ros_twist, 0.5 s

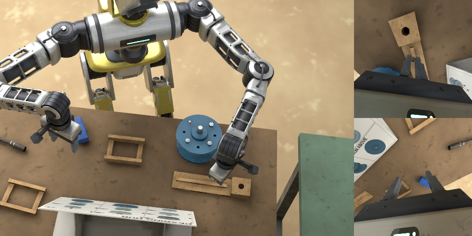R 362 -294 962, 0 0 -100, -72 -70 0, 65. L 555 159 860, 0 1 -100, 60 -80 -1, 12. Base. Camera 1249 -288 2466, -50 20 -84, 28 96 6

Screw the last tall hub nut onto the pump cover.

right_twist: {linear: {x: 0.000, y: 0.000, z: 0.000}, angular: {x: 0.00, y: 0.00, z: 0.00}}
right_gripper: {position: 0.065}
left_twist: {linear: {x: -0.077, y: -0.016, z: 0.108}, angular: {x: 0.00, y: 0.00, z: 0.00}}
left_gripper: {position: 0.000}
cmd_vel: {linear: {x: 0.000, y: 0.000}, angular: {z: 0.000}}
